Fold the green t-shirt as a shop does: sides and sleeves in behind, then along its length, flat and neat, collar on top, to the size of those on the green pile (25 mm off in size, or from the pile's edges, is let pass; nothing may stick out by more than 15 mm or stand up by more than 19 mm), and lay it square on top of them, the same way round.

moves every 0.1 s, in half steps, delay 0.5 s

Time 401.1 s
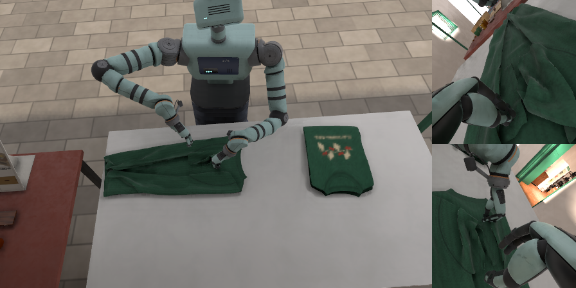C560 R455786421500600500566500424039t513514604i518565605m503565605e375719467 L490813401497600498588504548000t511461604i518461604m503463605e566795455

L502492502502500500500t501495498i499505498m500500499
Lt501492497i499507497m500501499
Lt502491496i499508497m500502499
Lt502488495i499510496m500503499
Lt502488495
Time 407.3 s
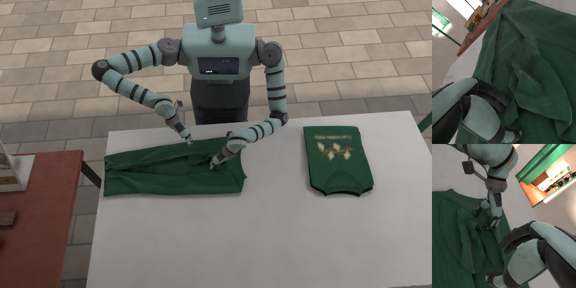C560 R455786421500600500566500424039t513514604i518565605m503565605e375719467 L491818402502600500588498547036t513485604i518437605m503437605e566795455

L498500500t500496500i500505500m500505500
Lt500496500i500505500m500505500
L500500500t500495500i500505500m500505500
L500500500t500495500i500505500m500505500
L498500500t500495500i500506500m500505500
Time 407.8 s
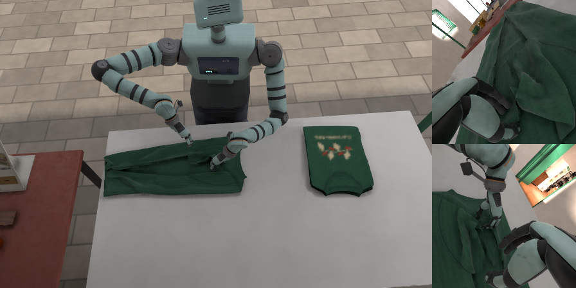C560 R455786421500600500566500424039t513514604i518565605m503565605e375719467 L490818402497600499588504547024t513479604i517443605m503443605e566796457

Lt500495500i500506500m500505500
L500500500t500495500i500506500m500506500
L500500500t500495500i500507499m500506500
L500500500t500494500i500507499m500506500
L500502500t500494499i500507498m500506499
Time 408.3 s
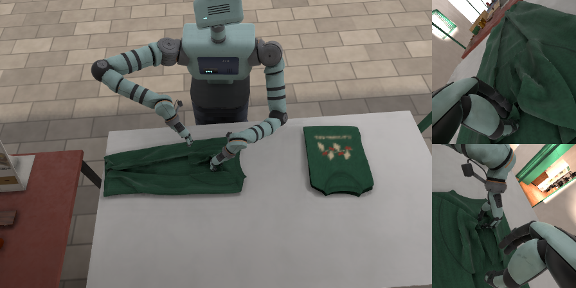C560 R455786421500600500566500424039t513514604i518565605m503565605e375719467 L489818401497600499588504547013t513474605i517449606m503449605e565796457

Lt500492499m500507499
Lt500491497m500504498
Lt501486496i499507497m501505497
Lt501483494i499509496m501506496
Lm501507497
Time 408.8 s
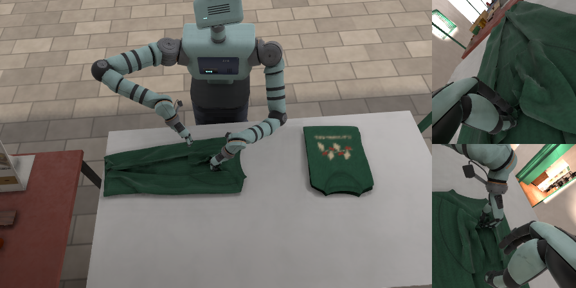C560 R455786421500600500566500424039t513514604i518565605m503565605e375719467 L488818401497600499588504547002t513470605i518456606m503456606e565796456

hold
hold
Lt502480494i498509496
L502500502t503474490i497513494m501509496
L502490502500502498500t503472488i497515493m501510495
L502480502t503472488
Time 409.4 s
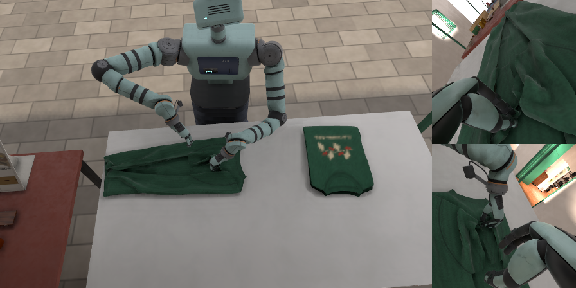C560 R455786421500600500566500424039t513514604i518565605m503565605e375719467 L488818401497600499588504547000t513471606i519460605m503457606e564796456

L502474500500500498500e494492492
L502472500
L500470502502500498500
L500470502
L502472500500500498500
L502474500500500498500
L502482500
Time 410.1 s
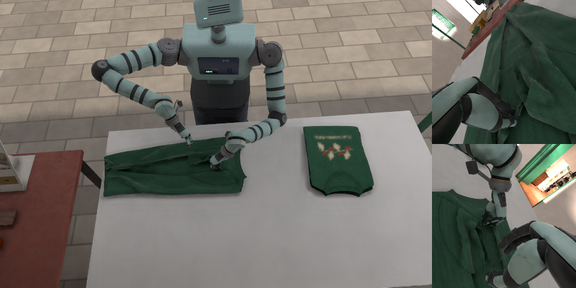C560 R455786420500600500566500424039t513514604i518565605m503565605e375719467 L488814400498600499588502547000t513470606i518459605m506457607e564794455

hold
hold
hold
hold
hold
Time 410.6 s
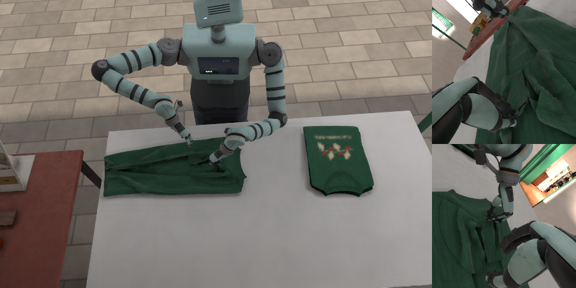C560 R455786421500600500566500424039t513514604i518565605m503565605e375719467 L488807400500600499588500547000t513470606i518459605m506457607e564791451

hold
Rt500499500i500501500m500501500 L500480498
L500464496500498500500
L500460492
Rt500499500 L498462490502498500500
L498462488
R504498502 L500464488500498500500
R522498498502502500500 L500466486
R540500493502506502500 L500468484500496500500
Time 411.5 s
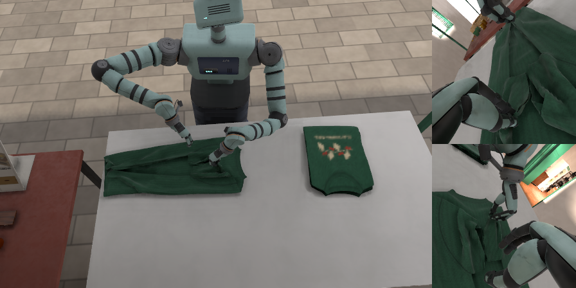C560 R455786421500600500566500424040t513513604i518566605m503566605e375719467 L488803400500600499588500547000t513470606i518459605m506457607e563789449

R548502491502506502500 L502470482498496502500
R548504491502506502500 L502470480498496504500e488488490
R544506491502506502500 L502470478498496504500
R542508491502506502500e543502459 L500470476498496502500
R540510493502506502500 L500474474498496502500
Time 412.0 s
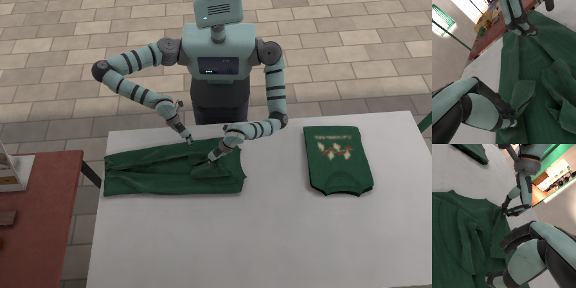C560 R456786420500600500565500424041t513513604i518566605m503566605e376720466 L487794396500600500587500549000t513470606i518459605m506457607e562782443

R540512491502506502500 L500476472496496502500t503472488
R538512491502506502500 L500478470496494502500
R536512491502506502500 L500482470498494504500
R534514492502506502500 L500484470496496504500
R534518492504506502500 L500488470496496504500
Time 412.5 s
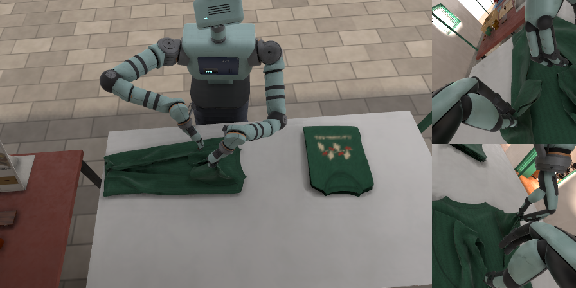C560 R468789417498600503560504420041t513512604i518566605m503566605e387721454 L487787389498600500585502552000t513470606i518459605m506457607e559778440

R532522492504506502500 L500490470496494506500
R530524490502506502500 L500490468494494506500
R528528490502506502500 L500492468494496504500
R528532492502506502500 L500492468496496504500
R526534492502506502500 L500492466496494504500
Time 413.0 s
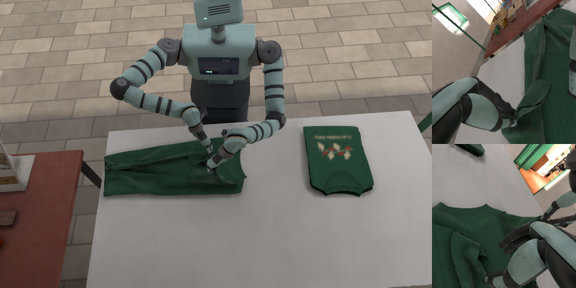C560 R478793414496600506556508417041t513512604i518566605m503566605e398723445 L487782380496600497583505556000t513470606i518459605m506457607e556773437

R522532492502504502500 L500494468496494504500
R514520496502502502500 L500496482496498504500
hold
hold
hold
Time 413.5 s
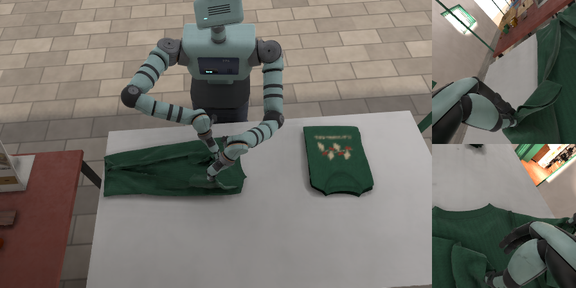C560 R486801411494599511550512414041t513512604i518566605m503566605e408729439 L486781371491599494580511559000t513470606i518459605m506457607e554770435

hold
hold
hold
R498496502 L500496504
hold
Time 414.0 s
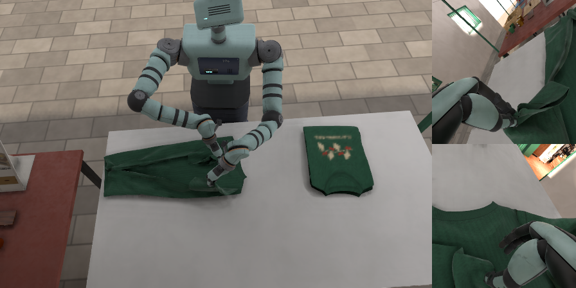C560 R490806409493599512548514414041t513512604i518566605m503566605e413732437 L486780366489599492578514561000t513470606i518459605m506457607e552768435

R500496502
L500496502
hold
hold
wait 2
R500500502
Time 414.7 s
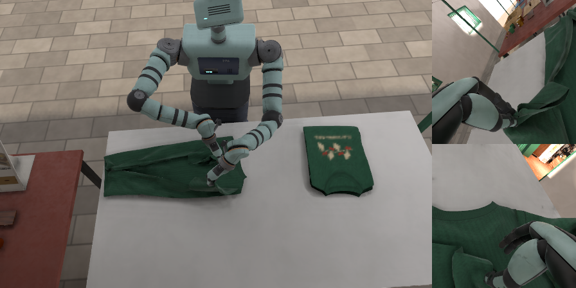C560 R489806409493599512548514414041t513512604i518566605m503566605e412732437 L486780366489599492578514561000t513470606i518459605m506457607e552768435

R500506502
R500512502
R500516502
R502516504
R502516504
R500516502
R500518502
R500518502500502500500
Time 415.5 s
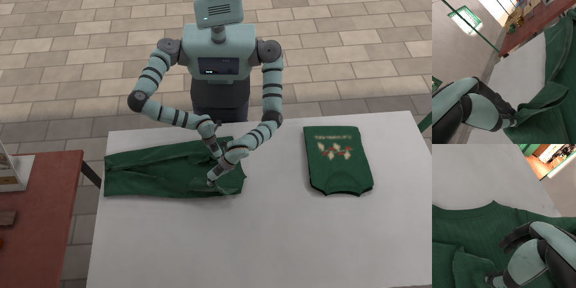C560 R489808409493599512548514414041t513512604i518566605m503566605e413733437 L486780366489599492578514561000t513470606i518459605m506457607e552768434

R500516502
R500514504
R500508504
hold
hold
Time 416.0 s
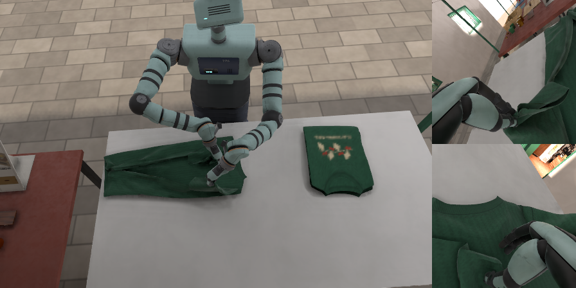C560 R489813409493599512548514414041t513512604i518566605m503566605e413737437 L486780366489599492578514561000t513470606i518459605m506457607e552768434

hold
R500498504498500498500t500504500i500496500m500496500
R498498504496498498500t500505500i500495500m500495500
R498498506t500505500i500495500m500495500
R498498506498500498500t500505500i500495500m500495500
R498500506t500504500i500495500m500495500
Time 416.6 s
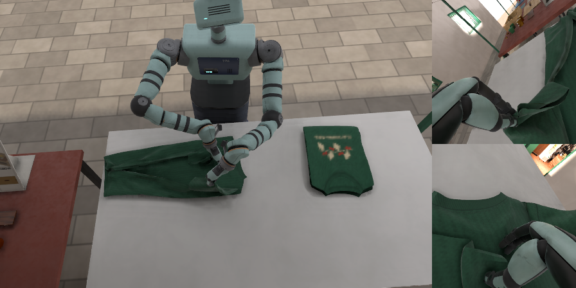C560 R489817410493599512548514413041t513512604i518566605m503566605e414740437 L486780366489599492578514561000t513470606i518459605m506457607e552768434

R498500506496500498500t500504500i500495500m500495500
Rt500504500i500495500m500494500
R498498506498500498500t500504500i500495500m500494500
R498500506498500498500t500505500i500495500m500494500
R498500506496500500500t500505500i500495500m500494500
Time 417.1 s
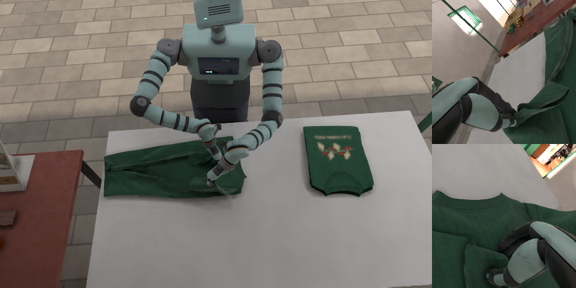C560 R489817410495599510549512413031t513517605i518561605m504561605e412741438 L486780366489599492578514561000t513470606i518459605m506457607e552768434

R498498506496500500500t500505500i500495500m500494500
R498500506498500498500t500505500i500494500m500494500
R498500506t500506500i500494500m500494500
R498498506t500506500i500494500m500493499
Rt500507499i500494499m500493499
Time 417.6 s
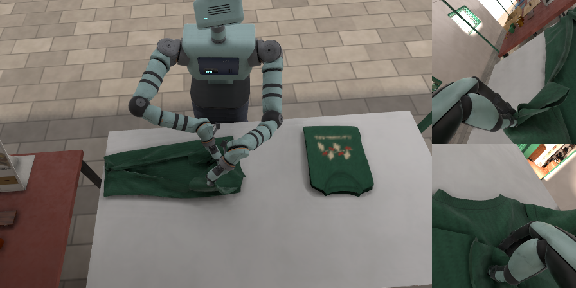C560 R489817411496600508549509413018t513522605i518554605m504553606e411742438 L486780366489599492578514561000t513470606i518459605m506457607e552768434

R498500504t500507499i500493499m500493499
R498500504t500505499i500494498m500493498
Rt500503499i500494498m500497498
Rt500507498i499497499m501495498
Rt501512496i499495498m501494497
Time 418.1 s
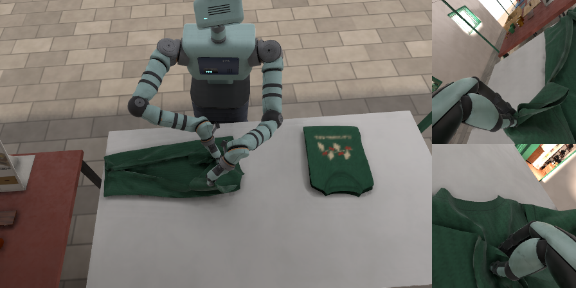C560 R488817412497600506549507413006t513528605i518546606m503546606e410743439 L486780366489599492578514561000t513470606i518459605m506457607e552768434

Rt501516495i498493497m501493496
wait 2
Rm501493497
Rt502520493i499489496m501491496
Rt503525490i499485494m501489495
R500492502498502500500i499485493m500489494e504492498
R500478502t503526489
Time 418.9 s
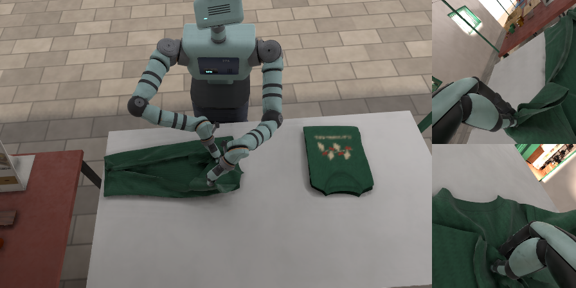C560 R488817412497600506549507413002t512529605i517543605m503543606e409743439 L486780366489599492578514561000t513470606i518459605m506457607e552768434

R502468502498504500500
R504464504498504498500
R504464504496504498500
R504464504
R504466502498504500500
R504466504498504500500
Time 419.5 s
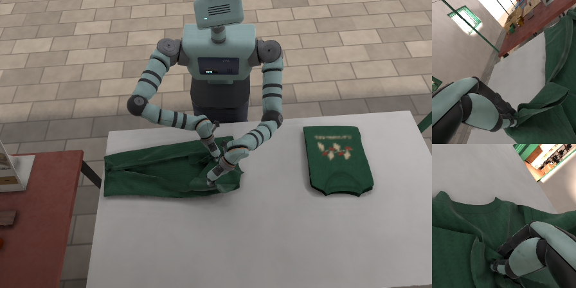C560 R488815412497600505548506412000t513529605i519542605m503542606e409741439 L486780366489599492578514561000t513470606i518459605m506457607e552768434

R506466506498504498500
R506464508498504498500
R506464508498506498500
R508466510496506500500
R506474510
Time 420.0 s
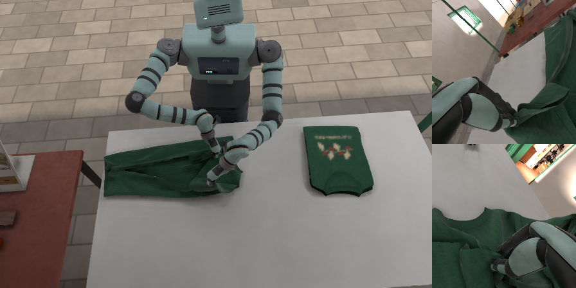C560 R489806413498600503545503411000t514530605i519542605m503541606e409736438 L486780366489599492578514561000t513470606i518459605m506457607e552768434

R504486506
hold
hold
hold
hold
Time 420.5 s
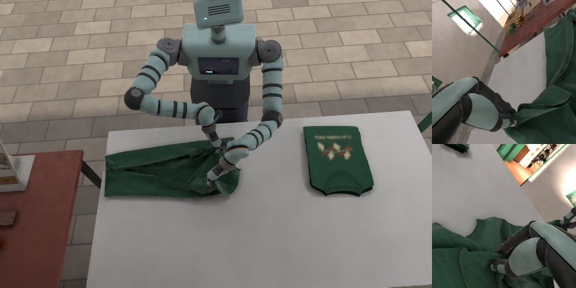C560 R491797414500600500541500409000t514530605i519542605m503541606e410730438 L486780366489599492578514561000t513470606i518459605m506457607e552768434

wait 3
R498508498500498500500
R494520494502496500500
R492524494502496500500
R494524496502496500500
R496522498502496500500
R498522498502496500500
R498524498502496500500
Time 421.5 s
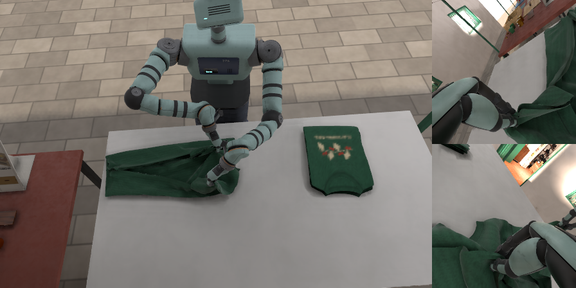C560 R491797414499600500541500409000t514530605i519542605m503541606e410730438 L486780366489599492578514561000t513470606i518459605m506457607e552768434

R498524500502496502500e506510498
R500524500502496502500e506510498
R500524502504496502500
R500524502
R500522502502498502500
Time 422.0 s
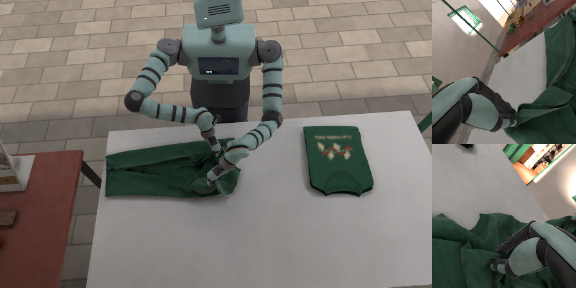C560 R489804412499600503545503411000t514530605i519542605m503541606e409735439 L486780366489599492578514561000t513470606i518459605m506457607e552768434

R500512502
R500502502
hold
hold
hold
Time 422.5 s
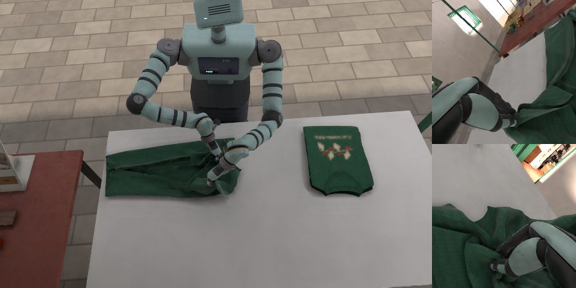C560 R489812412498600506548506412000t514530605i519542605m503541606e410739438 L486780366489599492578514561000t513470606i518459605m506457607e552768435

Rt501520492i498491496m501496497
Rt500503498i499506500m501510500
Rt499487499i500522501m500519500
Rt499482500i500525501m501522501
Rt499481500i499520499m501518500
Rt500490500i499508499
Rm500504499
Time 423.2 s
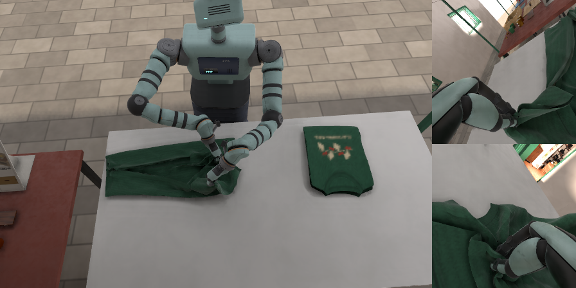C560 R489814412497600506548507413000t514530605i519542605m503541605e410740438 L486780366489599492578514561000t513470606i518459605m506457607e552768435

hold
Ri500499500
hold
hold
Rt500501500
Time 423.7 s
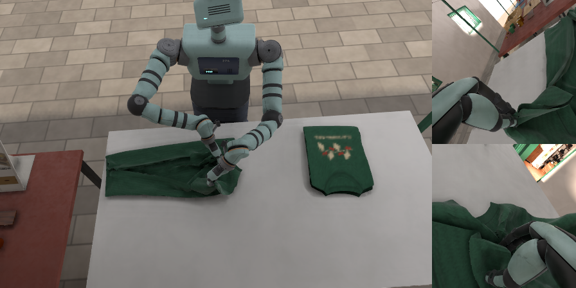C560 R489814412497600506548507413040t513513604i518566605m504565605e410740438 L486780366489599492578514561000t513470606i518459605m506457607e552768435

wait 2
R500490502
R498478504502498500500
R498472504
R498472504502500502500
R498472506
R498472506
R498474504502500502500
R498472504
